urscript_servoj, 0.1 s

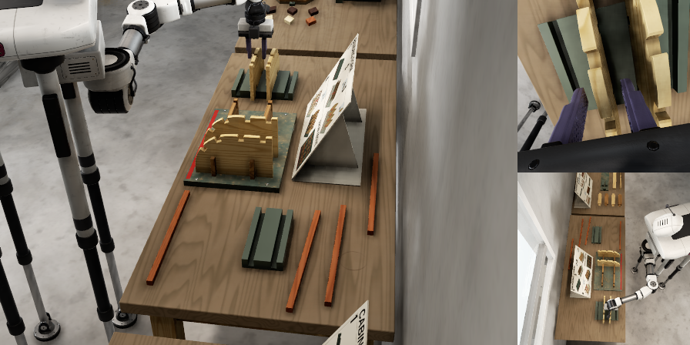R joints -77 101 88 76 80 94 111, 710 378 124, 0 0 -100, 94 -34 0, 38. Torso joints 580. Base. Camera 371 -1663 1125, 13 80 -58, 98 -18 -3
servoj([-1.3503, 1.7676, 1.5365, 1.3214, 1.3890, 1.6482, 1.9381])
rq_move(167)
set_torso([0.580])
set_base([0.000, 0.000, 0.0000])

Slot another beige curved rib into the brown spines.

servoj([-1.3532, 1.7580, 1.5429, 1.3299, 1.3969, 1.6367, 1.9351])
rq_move(186)
